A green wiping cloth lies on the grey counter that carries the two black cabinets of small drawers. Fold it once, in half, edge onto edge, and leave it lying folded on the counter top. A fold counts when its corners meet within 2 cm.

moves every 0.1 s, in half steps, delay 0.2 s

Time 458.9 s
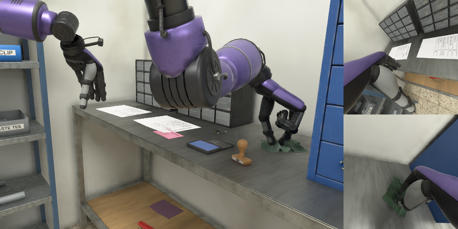C513 R602581487498600500600502492000t527563716i529598717m512578611r483574599l462573590e508515379 L414554542500600500488500401168t526519716i537318718m507317719r478316713l451319680e291456479

Rt499493501i498510502m499500507r500498507l501499506
Rt500492501i498511502m500495511r500497512l501497510
Rt500492501i498511502m500498512l501498508
Rt500494501i498511503m500500509r500498505l501498505
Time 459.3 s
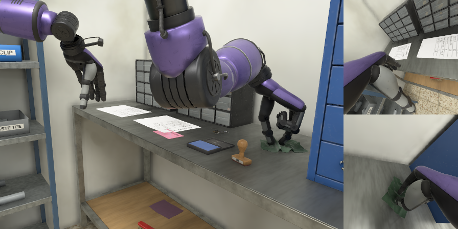C513 R601580487498600500600502492005t526558717i528602717m511576621r483571609l462570598e508515379 L414554542500600500488500401168t526519716i537318718m507317719r478316713l451319680e291456479

Rt500498501i498509502m499502505r500500503l501500502
R499510494t500504500i499504501m499501501r500501500
Rt501508499i500499500m500500495r500501496l500501496
Rt501508498r500500495l501501495
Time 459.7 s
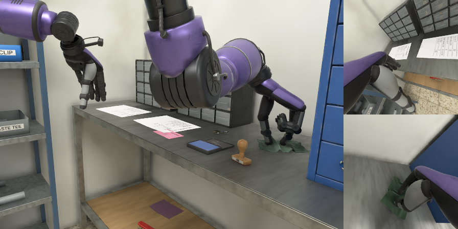C513 R601580487498600501600502492010t526554718i528606718m511576629r482570615l463568604e508515379 L414554542500600500488500401168t526519716i537318718m507317719r478316713l451319680e291456479

Rm500500494r500500495l501501496
R497510495t500501500i500501501m500500494r500501495l501501496
Rt499499501i499502501m500500494r500501495l501501496
Rt499498501i499503501m500500495r500501495l500501496
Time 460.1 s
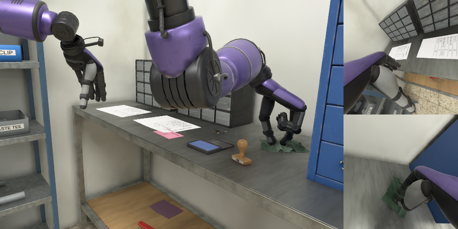C513 R602580487498600500600502492001t527562716i528603717m511576623r483570609l463570599e508515379 L414554542500600500488500401168t526519716i537318718m507317719r478316713l451319680e291456479

Rm500501497r500502497
Rm500501500r500501500l500500501
Ri499503501m500500502r499501502
Rt500498501m500500504r499499503l500499503
R497508495t500499500i499504501m499499512r500498510l501498509
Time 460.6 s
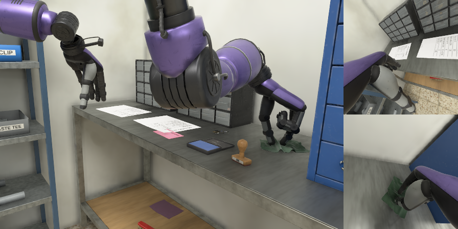C513 R602580487498600500600502492004t527561717i528603718m511577617r483572604l462571594e508515379 L414554542500600500488500401168t526519716i537318718m507317719r478316713l451319680e291456479

R497510495t500503499i499501500m499499508r500499507l501498506
Rt500507498i500497499m500500498r500501499l501500499
Rt501508498i501495499m500500494r500500495l501501496
Rt501511497i501490497m500500494r500500495l501501496
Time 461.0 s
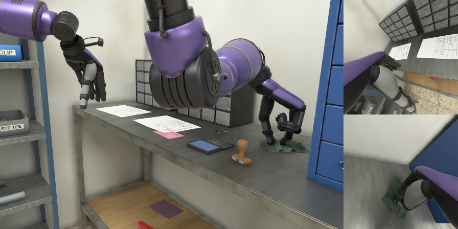C513 R602580487498600500600502492003t527560717i528604718m511576628r483570613l463569603e508515379 L414554542500600500488500401168t526519716i537318718m507317719r478316713l451319680e291456479

R497508495t501511497i501489497m500500495r500501495l501501496
Rt501512496i502488496m500500495r500501495l501501496
Rt501512496m500500495r500501495l501501496
Rt501513496i502488496m500500495r500501495l500501496
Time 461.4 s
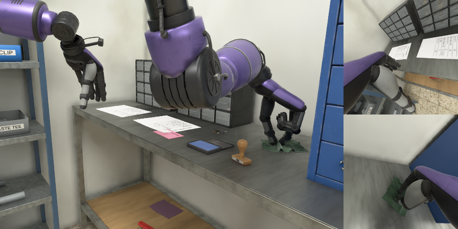C513 R602581487498600500600502492000t527568715i528599716m511577620r483571607l463570597e508515379 L414554542500600500488500401168t526519716i537318718m507317719r478316713l451319680e291456479

R496508497m500500495r499501496l500501496
Rm500501495r499502497l500501497
Rt501511497r499502498l500502498
Ri502489496m500502498r500502498
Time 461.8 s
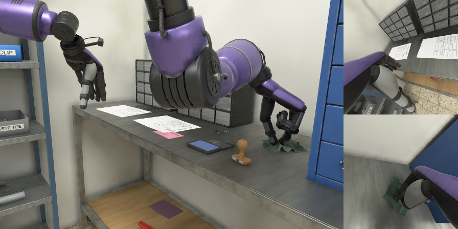C513 R602581487498600500600502492000t527571714i529597716m512577613r483572600l462572591e508515379 L414554542500600500488500401168t526519716i537318718m507317719r478316713l451319680e291456479

R499508496t502512496i502488496r500502498
hold
hold
hold
Rt501512496
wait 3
R498500498
R498504498
R498502498i502487496
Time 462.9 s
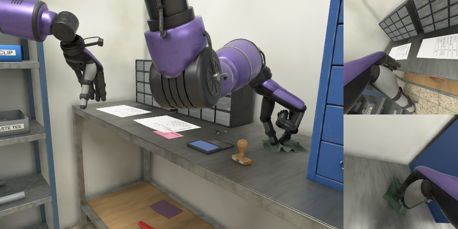C513 R602581487498600500600502492000t527571715i529597716m512579610r483575598l461574589e508515379 L414554542500600500488500401168t526519716i537318718m507317719r478316713l451319680e291456479

R499500496
R499500496
R498498498t502514496i502487496
R498494498
R500492498t501514495i502486495
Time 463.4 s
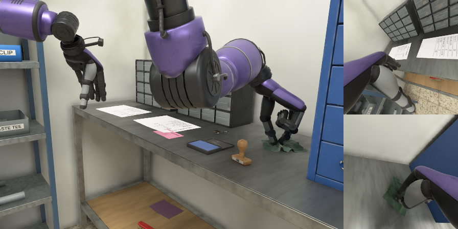C513 R601580487498600500600502492000t527571715i529596717m512579610r483575598l461574589e508515379 L414554542500600500488500401168t526519716i537318718m507317719r478316713l451319680e291456479

R500490498t501515495i502485495
R500488498
R500488498
R500488498t501516495
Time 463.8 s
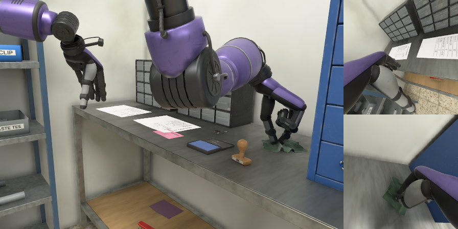C513 R601579487497600500600503492000t527571715i529596717m512579610r483575598l461574589e508515379 L414554542500600500488500401168t526519716i537318718m507317719r478316713l451319680e291456479

R498486498
R498486498i502484494
R499490496t502516494
hold
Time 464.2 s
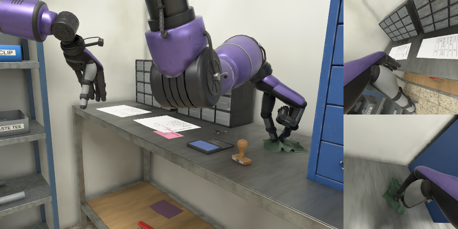C513 R601577487497600500600503492000t527571716i529597718m512579610r483575598l461574589e508515379 L414554542500600500488500401168t526519716i537318718m507317719r478316713l451319680e291456479

hold
hold
R500488500500502502500
R498476500501502504500
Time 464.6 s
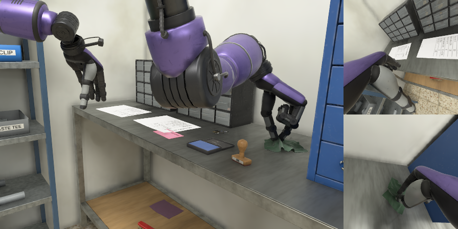C513 R601576486497600500600503492000t527571716i529596718m512579610r483575598l461574589e508515379 L414554542500600500488500401168t526519716i537318718m507317719r478316713l451319680e291456479

R496462499501500508500
R494456497501500510500
R494450499500500512500
R490452501500500512500
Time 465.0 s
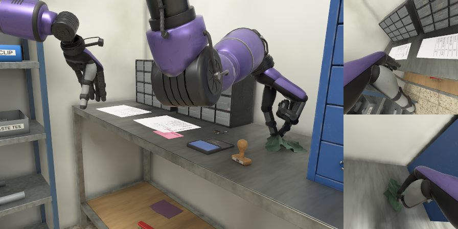C513 R601570487494600501599506492000t527571716i529596718m512579610r483575598l461574589e509515380 L414554542500600500488500401168t526519716i537318718m507317719r478316713l451319680e291456479

R484454500500500512500
R480456501498500512500
R478458501498500512500
R473460502500500512500e512480544
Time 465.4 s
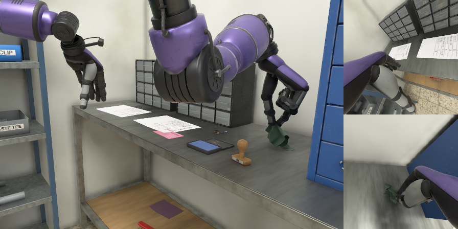C513 R597560487485599502598515492000t527571716i529596718m512579610r483575598l461574589e510513385 L414554542500600500488500401168t526519716i537318718m507317719r478316713l451319680e291456479

R471470502500500512500
R476478501499500510500
R480486499499500508500
R484492500499500506500
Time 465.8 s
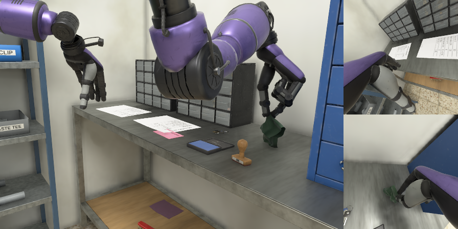C513 R592553488479598503597521491000t527571716i529596718m512579610r483575598l461574589e510512387 L414554542500600500488500401168t526519716i537318718m507317719r478316713l451319680e291456479

R490496499
hold
hold
hold
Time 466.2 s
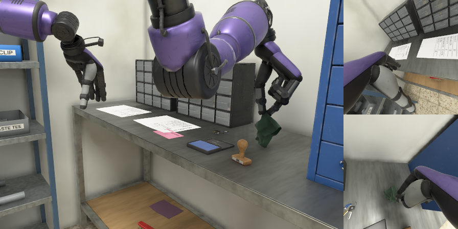C513 R589552488476597502597524491000t527571716i529596718m512579610r483575598l461574589e509512389 L414554542500600500488500401168t526519716i537318718m507317719r478316713l451319680e291456479

hold
hold
hold
hold
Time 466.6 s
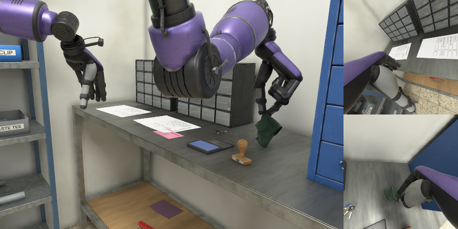C513 R589552488476597502597524491000t527571716i529596718m512579610r483575598l461574589e509512389 L414554542500600500488500401168t526519716i537318718m507317719r478316713l451319680e291456479

hold
hold
hold
hold
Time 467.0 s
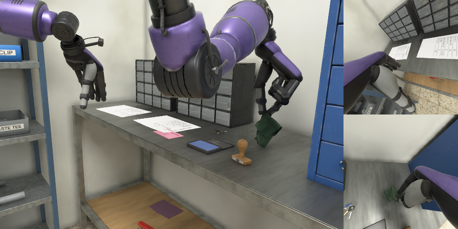C513 R589552488476597502597524491000t527571716i529596718m512579610r483575598l461574589e509512389 L414554542500600500488500401168t526519716i537318718m507317719r478316713l451319680e291456479

hold
hold
hold
hold
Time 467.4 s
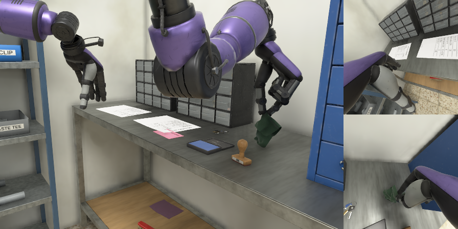C513 R589552488476597502597524491000t527571716i529596718m512579610r483575598l461574589e509512389 L414554542500600500488500401168t526519716i537318718m507317719r478316713l451319680e291456479

hold
hold
hold
hold
hold
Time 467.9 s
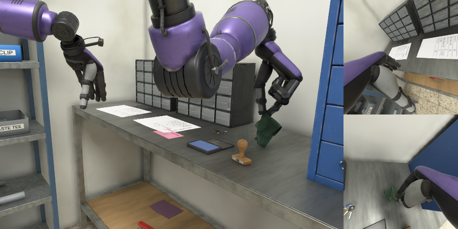C513 R589552488476597502597524491000t527571716i529596718m512579610r483575598l461574589e509512389 L414554542500600500488500401168t526519716i537318718m507317719r478316713l451319680e291456479

hold
hold
hold
hold
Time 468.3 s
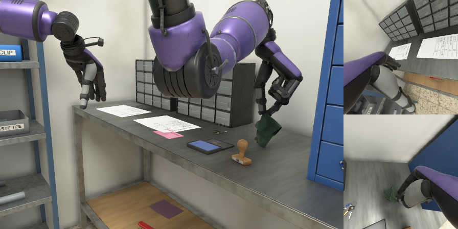C513 R589552488476597502597524491000t527571716i529596718m512579610r483575598l461574589e509512389 L414554542500600500488500401168t526519716i537318718m507317719r478316713l451319680e291456479

hold
hold
hold
hold
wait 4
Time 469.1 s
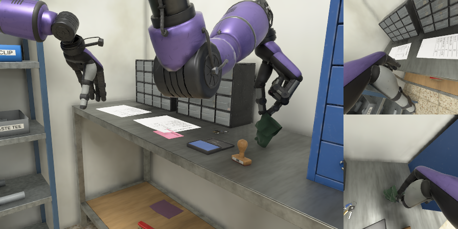C513 R589552488476597502597524491000t527571716i529596718m512579610r483575598l461574589e509512389 L414554542500600500488500401168t526519716i537318718m507317719r478316713l451319680e291456479

hold
hold
hold
hold
